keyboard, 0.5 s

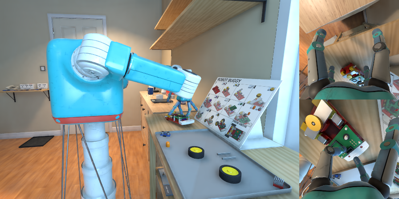R 192 234 858, 0 100 0, 46 0 -89, 30, tips 0 -18 123, 96 0 109, 0 25 123, -96 0 109. L 188 197 1114, 0 100 0, 85 0 53, 126, tips 0 73 123, 72 0 123, 0 -73 123, -72 0 123. Base. Camera 1111, 0 17 98, 100 1 0

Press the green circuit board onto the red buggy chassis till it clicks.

R> x24 thumb 0 6 -2 index -2 0 2 middle 0 -7 -3 ring 1 0 1
